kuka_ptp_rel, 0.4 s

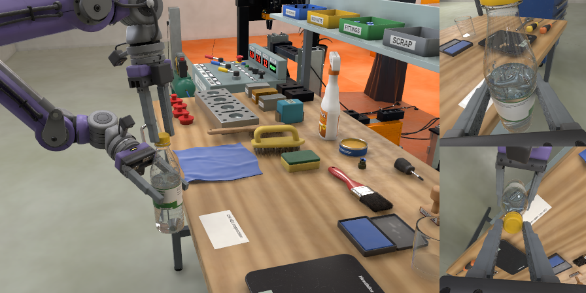R joints -24 20 77 -12 83 77, 502 5 1110, 8 -14 -99, 79 62 -2, 31. L joints 0 16 136 71 55 95, 510 -6 984, 54 -77 -34, -82 -57 0, 59. Torso joints 300. Camera 441 -743 1415, 21 89 -41, 97 -24 -2

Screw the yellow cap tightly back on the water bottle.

R: PTP_REL {A1 0.29, A2 4.01, A3 -1.89, A4 0.75, A5 4.82, A6 33.38}
R: GRIP(0.0)
L: GRIP(49.4)
